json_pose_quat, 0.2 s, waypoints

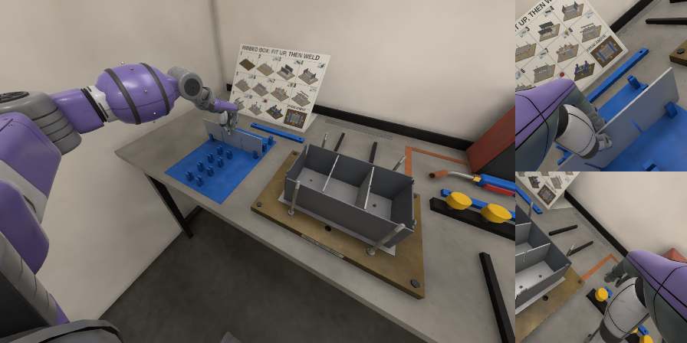R 490 -251 251, 0 0 -100, 96 30 0, 72, tips 15 -12 123, 16 105 124, 6 44 74, -10 40 66. L 592 409 80, 6 -1 -100, -98 19 -6, 0, tips 16 -40 124, 21 -52 126, 5 -50 124, -13 -47 121. Base. Camera 173 42 431, 60 36 -71, 52 -85 0
{"right": {"position": [0.490, -0.251, 0.251], "rotation": [0.001, 0.593, 0.805, 0.000], "gripper": 0.072, "thumb": [0.015, -0.012, 0.123], "index": [0.016, 0.105, 0.124], "middle": [0.006, 0.044, 0.074], "ring": [-0.010, 0.040, 0.066]}, "left": {"position": [0.592, 0.409, 0.080], "rotation": [0.017, -0.636, 0.771, -0.023], "gripper": 0.000, "thumb": [0.016, -0.040, 0.124], "index": [0.021, -0.052, 0.126], "middle": [0.005, -0.050, 0.124], "ring": [-0.013, -0.047, 0.121]}, "base": [0.000, 0.000, 0.000]}

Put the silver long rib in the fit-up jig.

{"right": {"position": [0.489, -0.251, 0.251], "gripper": 0.071, "thumb": [0.016, -0.011, 0.123]}, "left": {"position": [0.592, 0.409, 0.098], "rotation": [0.017, -0.635, 0.772, -0.023], "thumb": [0.020, -0.074, 0.105], "index": [0.019, -0.028, 0.114], "middle": [0.005, -0.042, 0.120], "ring": [-0.012, -0.042, 0.119]}}
